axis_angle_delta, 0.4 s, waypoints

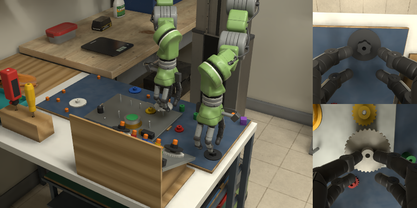R 495 141 80, 0 0 -100, -100 -7 0, 12, tips 18 -10 146, 18 19 146, -18 22 147, -18 -22 147. L 573 367 53, 0 0 -100, 99 12 0, 33, tips 18 24 146, 18 -25 147, -18 -25 146, -18 25 146. Base. Camera 1470 883 793, -67 -54 -50, -63 78 -1

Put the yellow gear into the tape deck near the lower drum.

right position: 0.0 0.0 -0.2; gripper: 0.0; thumb: 0.0 0.5 -0.2; index: 0.0 -0.8 -0.2; middle: 0.0 0.0 0.0; ring: 0.0 -0.1 0.1
left rotation: -0.33 -0.13 0.94 0.5; gripper: 3.4; thumb: 0.0 0.1 0.0; index: 0.0 -0.1 0.0; middle: 0.0 -0.1 0.0; ring: 0.0 0.1 0.0
base: 0.0 0.0 0.0
